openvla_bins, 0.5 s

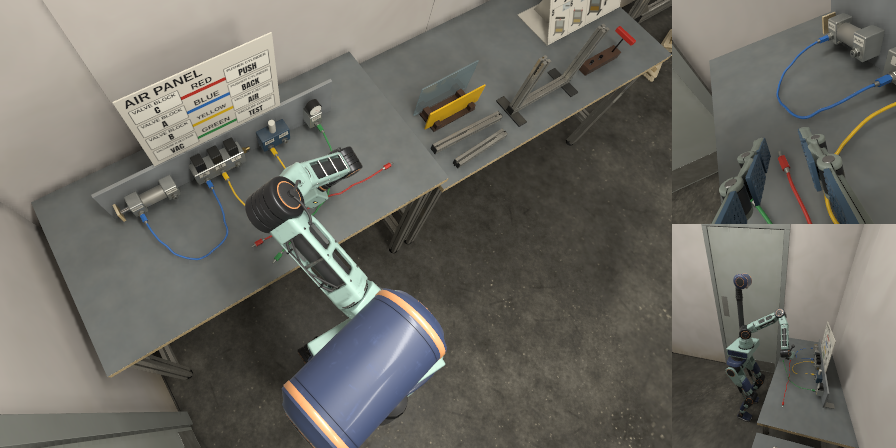R -192 -28 1336, -78 48 40, -35 -87 35, 37. Base. Camera 1376, 4 -37 -93

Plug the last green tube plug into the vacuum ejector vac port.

156 161 139 133 102 61 68 128 128 128
